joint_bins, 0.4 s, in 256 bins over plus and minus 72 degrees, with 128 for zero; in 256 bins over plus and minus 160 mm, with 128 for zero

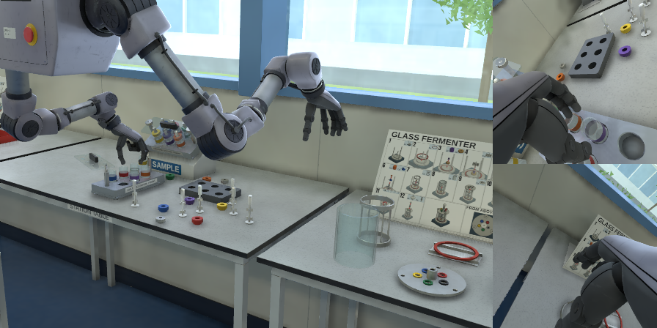R joints 18 29 105 24 -85 11, 551 -419 1104, 0 0 -100, 100 -9 0, 96, tips 15 -12 123, 26 105 124, 5 106 125, -16 106 122, -40 102 103. L joints 1 15 100 38 -71 -37, 467 282 910, 0 -2 -100, -79 62 -1, 45, tips 15 -17 124, 23 -77 125, 5 -77 125, -11 -40 66, -27 -38 59. Torso joints 609. Base. Camera -751 -1150 1425, 77 58 -27, 61 -79 3

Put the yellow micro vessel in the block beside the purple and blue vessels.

128 128 128 128 128 128 255 128 128 128 128 128 128 128 128 128 128 128 128 128 128 128 121 128 139 109 134 161 120 128 128 128 128 128 128 128 128 128 128 128 128 128 128 128 128 128 128 128
